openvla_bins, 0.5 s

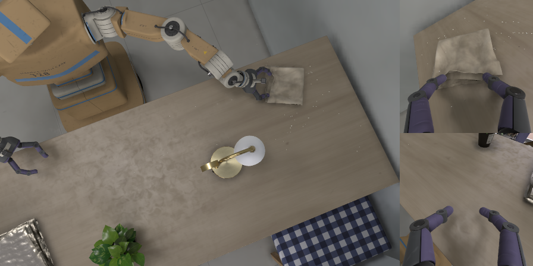R -593 110 1097, 62 47 63, -51 85 -14, 50, tips 0 -33 146, 0 33 146. L 275 -194 1211, 75 4 66, -9 99 5, 70, tips 0 39 146, 0 -47 147. Camera 1937, 0 -17 -99

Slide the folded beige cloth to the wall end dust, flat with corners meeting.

128 128 128 128 128 128 101 128 128 128 128 128 128 137 129 129 126 138 194 143 128 128 128 128 128 128
